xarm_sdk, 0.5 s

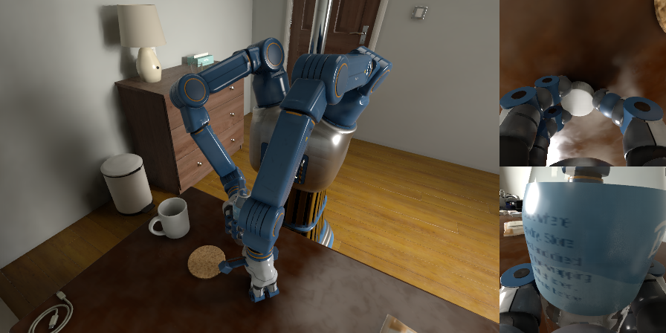R 497 41 756, 72 69 0, 69 -72 0, 21, tips 0 -23 114, 15 21 116, -15 21 116. L 586 126 704, 0 0 -100, -61 -79 0, 20, tips 0 21 114, 18 -20 115, -20 -24 117. Camera 887 272 1271, -71 -41 -57, -51 86 2
right.set_servo_cartesian([496.8, 40.9, 756.1, -5.5, -90.0, -130.7])
right.set_gripper_position(158)
right.move_thumb(0.0, -23.1, 114.2)
right.move_index(15.3, 20.8, 115.6)
right.move_middle(-15.3, 20.8, 115.6)
left.set_servo_cartesian([586.1, 126.3, 704.3, 179.9, -0.2, -37.4])
left.set_gripper_position(151)
left.move_thumb(0.0, 21.2, 113.8)
left.move_index(18.3, -19.9, 115.4)
left.move_middle(-20.1, -23.7, 116.9)

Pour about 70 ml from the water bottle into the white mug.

right.set_servo_cartesian([497.2, 38.2, 769.2, -88.2, -87.7, -47.9])
right.set_gripper_position(21)
right.move_thumb(0.0, -6.0, 104.5)
right.move_index(15.3, 9.3, 110.6)
right.move_middle(-15.3, 9.4, 110.7)
left.set_servo_cartesian([586.9, 126.3, 725.4, 179.9, -0.1, -36.9])
left.set_gripper_position(40)
left.move_thumb(0.0, 6.2, 104.8)
left.move_index(10.7, -8.6, 109.4)
left.move_middle(-10.5, -5.8, 106.9)
